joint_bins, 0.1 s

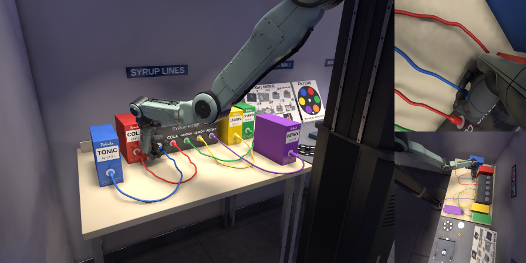R joints 49 35 53 -20 -81 -64, 391 -531 901, -70 -41 -59, 64 1 -77, 0, tips 21 43 129, 25 66 131, 8 54 75, -14 53 67. Torso joints 780. Base. Camera 454 520 1364, -19 -92 -33, -98 21 -1

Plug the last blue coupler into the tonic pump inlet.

127 124 130 121 135 120 0 128 128 128 128 128 128 128 128 128 128 128 128 128 128 128 128
